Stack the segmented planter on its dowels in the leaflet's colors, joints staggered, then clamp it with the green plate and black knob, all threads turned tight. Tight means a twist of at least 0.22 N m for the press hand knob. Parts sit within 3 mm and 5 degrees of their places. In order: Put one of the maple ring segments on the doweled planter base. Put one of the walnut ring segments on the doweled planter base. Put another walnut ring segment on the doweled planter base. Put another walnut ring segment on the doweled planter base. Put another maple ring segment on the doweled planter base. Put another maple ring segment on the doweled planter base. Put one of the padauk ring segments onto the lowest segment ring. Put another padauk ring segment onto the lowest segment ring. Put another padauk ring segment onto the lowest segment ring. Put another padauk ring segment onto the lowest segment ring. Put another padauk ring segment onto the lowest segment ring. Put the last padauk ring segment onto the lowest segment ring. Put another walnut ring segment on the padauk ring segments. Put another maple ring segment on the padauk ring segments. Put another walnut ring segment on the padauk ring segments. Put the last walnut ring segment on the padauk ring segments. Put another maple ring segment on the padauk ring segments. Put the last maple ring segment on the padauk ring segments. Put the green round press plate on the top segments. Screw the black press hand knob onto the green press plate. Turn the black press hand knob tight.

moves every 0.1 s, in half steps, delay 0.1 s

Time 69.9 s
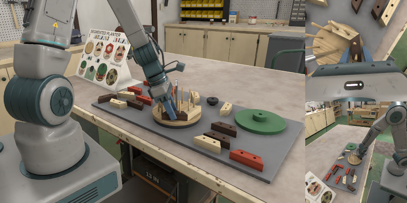C524 R511592427539592493482500402038e450462408

R500492500
R500476500
R500450498
R502418498
R506404499500502500500
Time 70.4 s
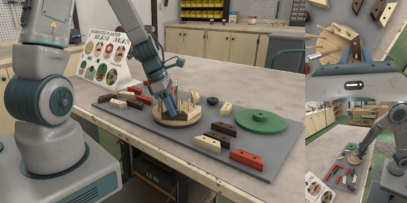C524 R511586427539592493482500402038e448460402

R517422494500508500500
R539454490500516500500
R570482481498528500500
R595504474498536500504
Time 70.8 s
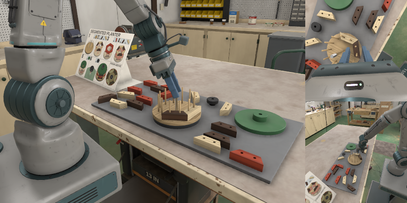C524 R515570426538592491477501403038e445455389

R612524468500542500500
R615538465500546500504
R609552466500544500500
R592556472500536500500
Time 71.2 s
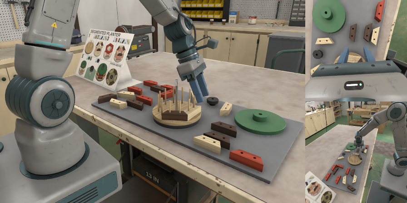C524 R536574419533592480449500414046e458462400

R565544480500524498500
R538528488500514498500
R515514495
R504508499502502500500
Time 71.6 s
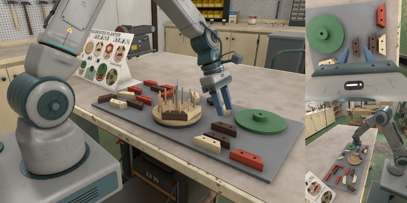C524 R551583414529592473433499425046e472471408

hold
hold
hold
hold
R498512500500498500500e499506515
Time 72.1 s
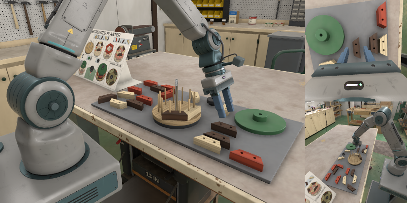C524 R551584414529592474433500426046e473471408

R496528501e502512520
R497542503498498498500e511520522
R498548500498498498500e517522521
R500546498500498500500e517522521
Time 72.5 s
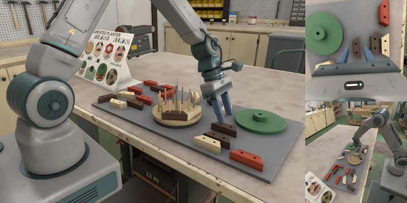C524 R551589415529592474433500425046e474474412

R500538500
R500524500
R500512500500500500472
hold
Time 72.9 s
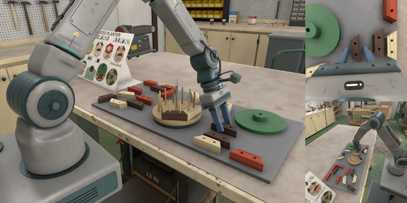C524 R551598414529592474434500425046e477478415

hold
R500500500
R500498500
R500486500
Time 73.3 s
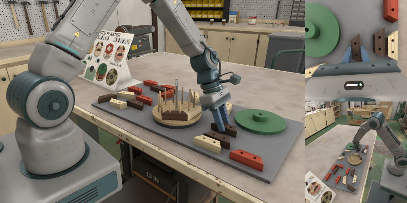C524 R551598414529592474434500425027e477478415

R500470500
R497440503500502500500
R491414506500508500500
R472394520500524500500
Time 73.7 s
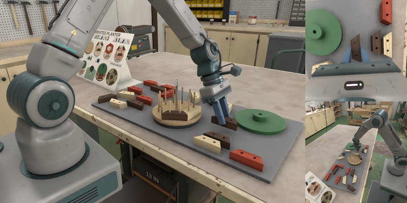C524 R551589415529592474433500426027e475475413

R450386535498544500500
R426386555498564500500
R408396569498580500500
R399420575498590500500
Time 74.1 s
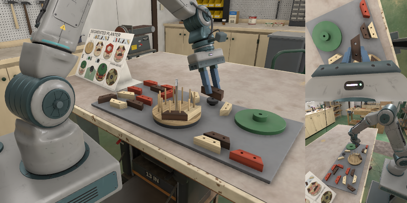C524 R539566424519592466411501454027e463467409

R396446577498592500500
R394474578498592502500
R396494577500592502500e480518541
R403518572500586502500
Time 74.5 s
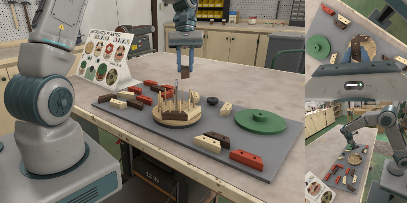C524 R517556440494592461402500517027e456467414

R411536564498576500500
R434550547498556502500
R459558529500536502500
R483550514500518500500
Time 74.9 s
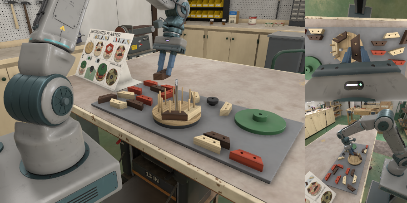C524 R502563452476592468420500561027e453471421

R495534505
R498520500502502500500
R500514498
R502508500
